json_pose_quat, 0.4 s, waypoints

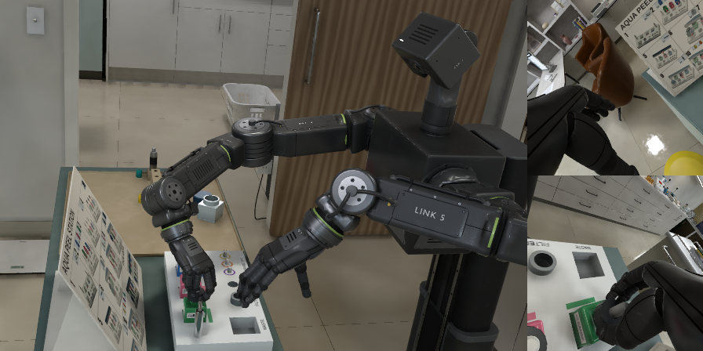R 523 50 99, 0 0 -100, -61 79 0, 26, tips 13 20 104, 20 58 105, 5 60 105, -8 34 54, -18 32 49. L 453 344 290, 0 0 -100, -100 0 0, 81, tips 13 10 103, 18 -89 104, 3 -90 105, -11 -90 102, -24 -88 86. Base. Camera 709 1143 836, -24 -89 -39, -97 21 11
{"right": {"position": [0.523, 0.050, 0.099], "rotation": [0.000, -0.320, 0.947, 0.001], "gripper": 0.026, "thumb": [0.013, 0.020, 0.104], "index": [0.020, 0.058, 0.105], "middle": [0.005, 0.060, 0.105], "ring": [-0.008, 0.034, 0.054], "little": [-0.018, 0.032, 0.049]}, "left": {"position": [0.453, 0.344, 0.290], "rotation": [0.001, 0.707, -0.707, 0.000], "gripper": 0.081, "thumb": [0.013, 0.010, 0.103], "index": [0.018, -0.089, 0.104], "middle": [0.003, -0.090, 0.105], "ring": [-0.011, -0.090, 0.102], "little": [-0.024, -0.088, 0.086]}, "base": [0.000, 0.000, 0.000]}

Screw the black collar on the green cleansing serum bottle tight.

{"right": {"position": [0.524, 0.050, 0.099], "rotation": [0.003, 0.016, 1.000, -0.004], "gripper": 0.010, "thumb": [0.014, 0.038, 0.100], "index": [0.019, 0.048, 0.103], "middle": [0.005, 0.049, 0.102], "ring": [-0.008, 0.034, 0.051], "little": [-0.017, 0.033, 0.046]}}
